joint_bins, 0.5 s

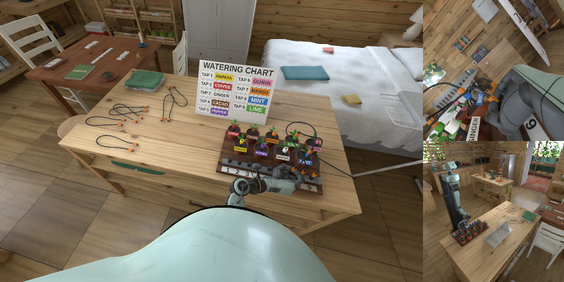R joints 5 -11 110 -77 -62 159, 532 -240 890, 88 -46 -16, -46 -89 2, 0, tips 23 44 128, 25 67 130, 9 54 76, -13 52 68. Torso joints 575. Base. Camera 102 18 1548, 59 15 -79, 25 -97 0

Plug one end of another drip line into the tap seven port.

128 128 128 128 128 128 0 128 128 128 128 128 128 128 128 128 128 128 128 128 128 128 128
